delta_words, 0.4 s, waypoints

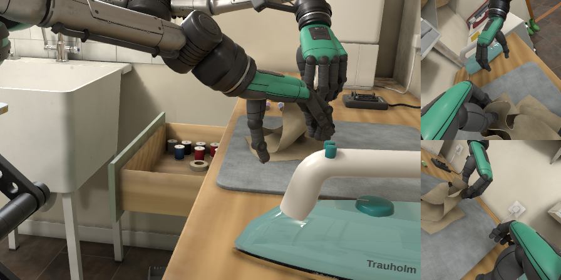R 125 211 658, 31 94 12, 88 -34 34, 73, tips 15 3 125, 21 91 126, 4 91 125, -12 91 122, -27 92 108. L 186 185 826, 2 100 -1, -6 1 100, 0, tips 16 -41 124, 22 -53 126, 3 -50 127, -12 -47 122, -28 -49 109. Camera 471, 1 31 95, 100 -3 0

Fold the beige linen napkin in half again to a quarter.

R away 1 tipaway 0 open 1t500500500i500500500m500500500r500500500l500501500 L left 13 up 16 away 68 tipnear 3 ccw 2t506459475i497525487m503515491r500499500l500499500
